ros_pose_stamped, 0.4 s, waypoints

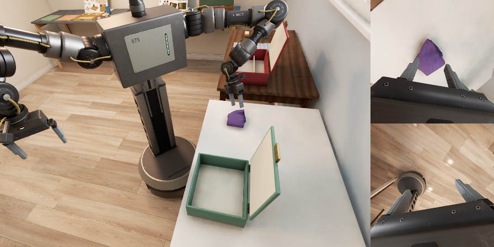R 382 -505 1127, 0 0 -100, 0 -100 0, 110. L 358 348 890, 43 0 -90, 90 -2 43, 63. Base. Camera 970 -265 1581, -65 30 -70, 49 87 -8
right_pose: {position: {x: 0.3823, y: -0.5052, z: 1.1270}, orientation: {x: -1.000, y: 0.000, z: 0.000, w: 0.000}}
right_gripper: {position: 0.1100}
left_pose: {position: {x: 0.3577, y: 0.3481, z: 0.8899}, orientation: {x: 0.698, y: 0.681, z: 0.158, w: 0.154}}
left_gripper: {position: 0.0628}
base: {forward: 0.0000, left: 0.0000, turn_left: 0.000}

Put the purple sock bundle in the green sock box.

right_pose: {position: {x: 0.3824, y: -0.5047, z: 1.1282}, orientation: {x: -1.000, y: 0.000, z: 0.000, w: 0.000}}
left_pose: {position: {x: 0.3807, y: 0.3319, z: 0.8954}, orientation: {x: 0.544, y: 0.831, z: 0.097, w: 0.061}}
left_gripper: {position: 0.0942}
base: {forward: 0.0001, left: 0.0000, turn_left: 0.000}
